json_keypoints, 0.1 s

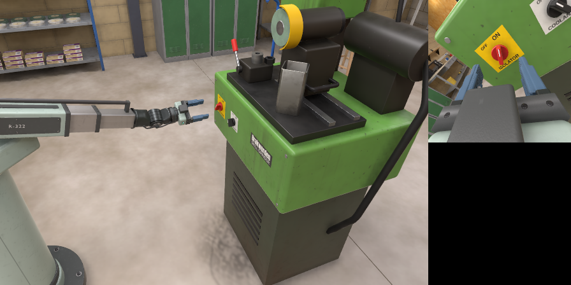R 575 714 784, 71 70 0, 61 -62 -50, 66. Camera 1096 -383 1494, -32 74 -59, 92 40 1
{"arm": {"points": [489.6, 630.5, 783.7, 549.3, 740.9, 805.7, 601.4, 687.9, 762.4]}}

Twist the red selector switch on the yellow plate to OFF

{"arm": {"points": [487.5, 639.3, 780.5, 546.3, 750.4, 801.7, 598.7, 697.6, 758.5]}}
